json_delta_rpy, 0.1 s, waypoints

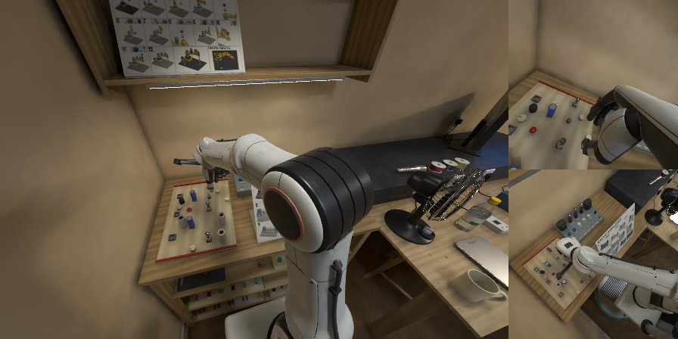R 656 162 1003, 3 10 -99, 97 -24 1, 41, tips 21 35 176, 34 98 178, 9 98 178, -14 57 94, -30 56 84. Base. Camera 25 134 1545, 77 -21 -61, -27 -96 0

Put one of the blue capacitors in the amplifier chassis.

{"arm": {"position": {"x": -47.9, "y": 67.4, "z": -12.2}, "rotation": {"roll": -1.8, "pitch": 1.1, "yaw": -1.4}, "thumb": {"thumb_x": -0.1, "thumb_y": 0.3, "thumb_z": 0.3}, "middle": {"middle_x": 0.0, "middle_y": -0.1, "middle_z": 0.0}, "ring": {"ring_x": -0.1, "ring_y": 0.1, "ring_z": 0.3}, "little": {"little_x": 0.3, "little_y": 0.0, "little_z": 0.0}}, "base": {"forward": 0.2, "left": -0.4, "turn_left": 0.0}}
